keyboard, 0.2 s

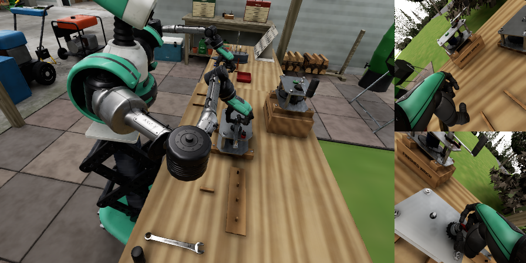R 183 455 629, 0 100 0, 100 0 -10, 11, tips 15 29 107, 21 65 107, 6 44 75, -10 42 67, -21 41 60. L 176 424 1076, 0 100 0, -93 0 36, 21, tips 17 -22 107, 17 -72 108, 6 -44 74, -10 -40 66, -22 -39 59. Base. Camera 1447, 3 62 78, 100 -5 0

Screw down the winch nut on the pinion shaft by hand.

R> x4 thumb -6 2 0 index 5 -3 0 L> x1
